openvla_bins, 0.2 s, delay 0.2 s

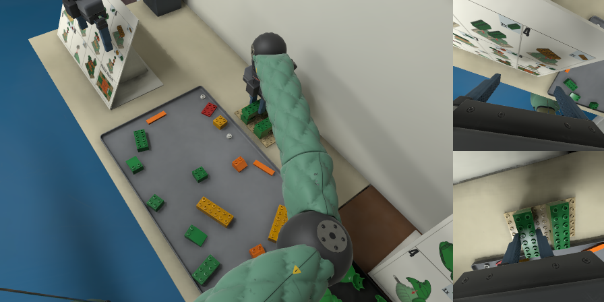R 94 -138 991, -5 53 85, 60 70 -40, 30. L -353 -312 882, -5 53 84, 70 62 -35, 110. Camera 1594, 5 -53 -84

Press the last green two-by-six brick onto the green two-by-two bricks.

128 129 130 128 128 128 48 128 128 128 128 128 128 255
